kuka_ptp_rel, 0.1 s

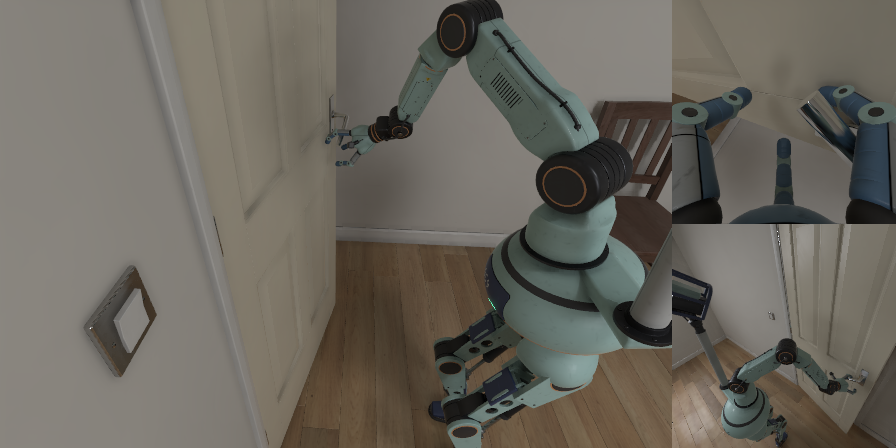R joints 54 46 100 129 37 -109, 469 -505 916, 76 -34 -55, 14 -74 66, 75, tips 0 -45 147, 40 22 146, -39 22 147. Torso joints 280. Camera 399 644 1471, 5 -80 -60, -100 -7 0

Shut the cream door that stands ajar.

PTP_REL {A1 -0.70, A2 1.81, A3 -4.48, A4 -4.15, A5 -0.71, A6 4.04}
GRIP(76.0)
